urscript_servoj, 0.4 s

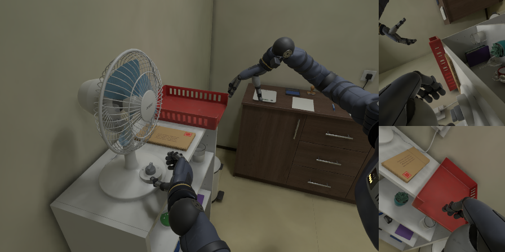R joints 79 71 -47 114 -104 92 -143, 497 -349 462, 0 0 -100, 100 0 0, 96, tips 15 -12 123, 21 106 124, 4 106 125, -13 107 122, -28 104 102. L joints 77 49 -80 95 -52 19 55, 661 90 387, 89 -35 -31, 35 94 -5, 52, tips 15 -13 124, 21 -80 125, 4 -80 125, -12 -81 122, -28 -83 110. Torso joints 734. Camera 426 536 855, 28 -80 -53, -94 -33 0
servoj([1.3723, 1.2467, -0.8180, 1.9881, -1.8162, 1.6097, -2.5020]) # right
rq_move(0) # right
set_thumb([0.015, -0.012, 0.123]) # right
set_index([0.021, 0.106, 0.124]) # right
set_middle([0.004, 0.106, 0.125]) # right
set_ring([-0.013, 0.107, 0.122]) # right
set_little([-0.028, 0.104, 0.102]) # right
servoj([1.3422, 0.8514, -1.4020, 1.6558, -0.9021, 0.3269, 0.9613]) # left
rq_move(117) # left
set_thumb([0.015, -0.013, 0.124]) # left
set_index([0.021, -0.080, 0.125]) # left
set_middle([0.004, -0.080, 0.125]) # left
set_ring([-0.012, -0.081, 0.122]) # left
set_little([-0.028, -0.083, 0.110]) # left
set_torso([0.734])

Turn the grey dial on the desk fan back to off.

servoj([1.3723, 1.2474, -0.8177, 1.9890, -1.8158, 1.6096, -2.5018]) # right
servoj([1.2978, 0.7476, -1.3461, 1.5035, -0.8745, 0.3815, 0.8782]) # left
rq_move(132) # left
set_thumb([0.016, -0.019, 0.124]) # left
set_index([0.021, -0.077, 0.125]) # left
set_middle([0.004, -0.079, 0.125]) # left
set_ring([-0.012, -0.079, 0.122]) # left
set_little([-0.028, -0.081, 0.110]) # left
